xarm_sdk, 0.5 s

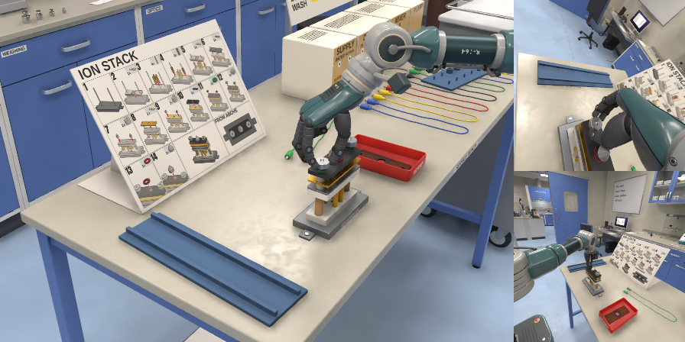R 456 -323 145, 1 0 -100, 80 60 1, 19, tips 16 28 124, 24 62 125, 7 63 126, -10 43 56, -22 42 51. Base. Camera 167 528 636, 38 -78 -50, -90 -44 0
arm.set_servo_cartesian([456.3, -323.1, 144.9, 179.7, 0.2, 127.1])
arm.set_gripper_position(172)
arm.move_thumb(15.7, 27.9, 124.3)
arm.move_index(24.2, 61.8, 125.4)
arm.move_middle(6.5, 63.0, 125.7)
arm.move_ring(-10.0, 43.3, 55.6)
arm.move_little(-21.9, 41.9, 51.0)
base.move(0.0, 0.0, 0.0)

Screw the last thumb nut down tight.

arm.set_servo_cartesian([455.7, -322.5, 144.2, 179.9, 0.3, 185.5])
arm.set_gripper_position(266)
arm.move_thumb(15.4, 23.1, 124.5)
arm.move_index(23.6, 68.9, 125.6)
arm.move_middle(6.5, 68.8, 125.7)
arm.move_ring(-10.1, 42.5, 57.5)
arm.move_little(-21.2, 40.9, 52.0)
